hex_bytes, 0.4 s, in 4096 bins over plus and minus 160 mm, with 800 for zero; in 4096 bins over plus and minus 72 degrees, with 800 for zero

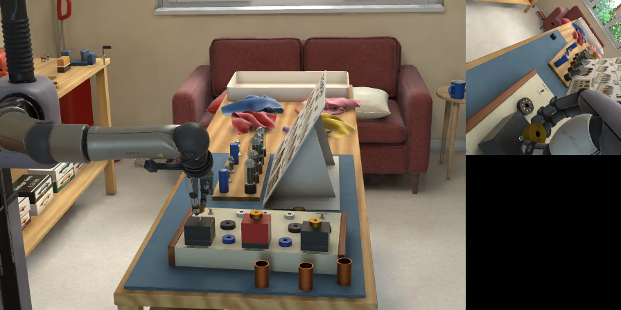R -90 586 1428, 0 100 0, 13 0 99, 18, tips 13 24 104, 20 55 105, 5 55 105, -8 36 47. Base. Camera 718, -1 31 95, 100 3 0

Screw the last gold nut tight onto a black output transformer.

7F081683B800800800F41800800800800800800800800800800800800800800800
